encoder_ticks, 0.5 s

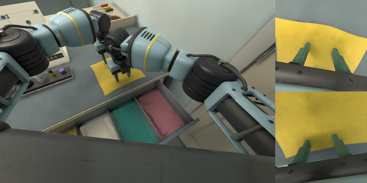R joints 110 -11 -83 56 -105 88 -150, 550 121 828, 5 4 -100, 60 -80 0, 56. L joints 119 20 -98 48 95 -82 65, 679 220 828, 0 0 -100, 60 -80 0, 56. Torso joints 357. Base. Head 6 57. Camera 201 7 1244, 54 5 -84, 10 -100 0
3305,1919,1099,2682,855,3049,337,56,3400,2274,932,2595,3127,1110,2787,56,357,0,0,2048,2113,2700

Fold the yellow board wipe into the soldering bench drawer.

3291,1917,1089,2674,847,3034,333,56,3383,2270,934,2585,3118,1124,2783,56,357,0,0,2048,2114,2699
